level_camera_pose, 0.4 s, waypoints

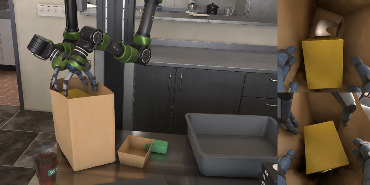R -278 446 1205, 45 68 -57, -79 0 -62, 120, tips 0 -69 146, 12 68 147, -12 68 147. L -226 449 1152, 7 99 -8, -79 0 -62, 116, tips 0 67 146, 12 -66 147, -12 -66 147. Camera 722, 2 36 93, 100 -5 0
R430611551545568443421500438120t500500500i500500500m500500500 L444612538507599492421500438116t500500500i500500500m500500500

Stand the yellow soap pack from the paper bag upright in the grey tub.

R430625551542574447421500438120t500499500 L444626539506599491421500438117t500501500i500499500m500499500
